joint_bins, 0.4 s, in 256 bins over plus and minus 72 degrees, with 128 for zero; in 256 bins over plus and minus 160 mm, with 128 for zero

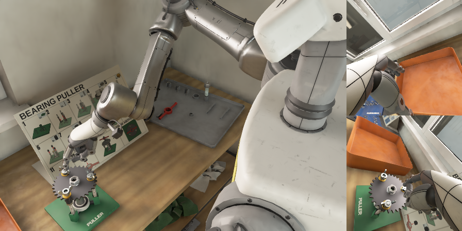R joints 94 50 -115 124 29 -43 95, 573 -42 179, 0 0 -100, 84 55 0, 0, tips 27 86 102, 30 114 133, 5 43 70, -11 41 63. L joints 35 63 -12 127 54 -100 51, 597 374 342, -1 0 -100, -99 -11 0, 104, tips 9 10 133, 25 -112 135, 6 -113 135, -11 -113 131. Torso joints 781. Base. Camera 88 409 854, 33 -70 -63, -91 -42 0

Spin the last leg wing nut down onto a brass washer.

128 128 128 128 129 128 127 0 128 128 128 126 130 127 128 128 128 128 128 128 128 128 128 128 128 128 128 255 128 128 128 128 128 128 128 128 128 128 128 128 128 128 128 128
